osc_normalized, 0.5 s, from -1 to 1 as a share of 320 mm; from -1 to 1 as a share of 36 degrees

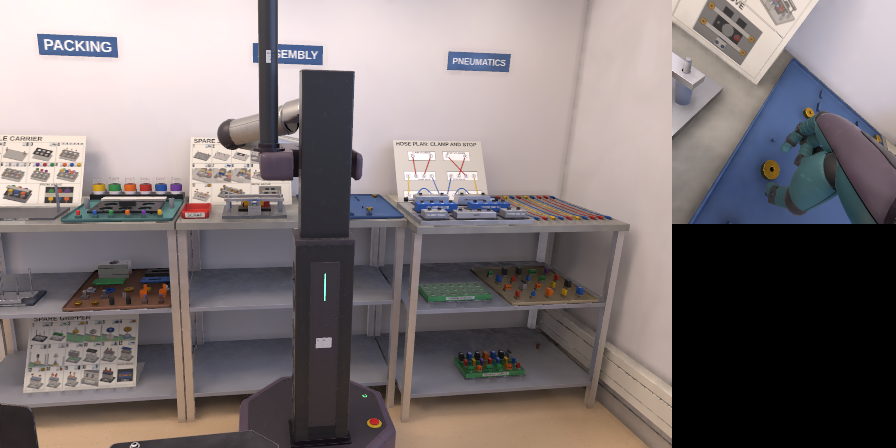R 481 -43 42, 0 0 -100, 100 0 0, 26, tips 15 19 124, 15 76 125, 6 43 74, -10 40 66, -21 39 59. Base. Camera -1489 186 472, 96 -15 -25, -15 -99 3

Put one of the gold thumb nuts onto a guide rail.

[0.000, 0.002, -0.036, 0.000, 0.000, 0.000, 0.46, 0.000, 0.000, 0.000, 0.000, 0.000, 0.000, 0.000, 0.000, 0.000, 0.000, 0.000, 0.000, 0.000, 0.000, 0.000, 0.000, 0.000, 0.000]
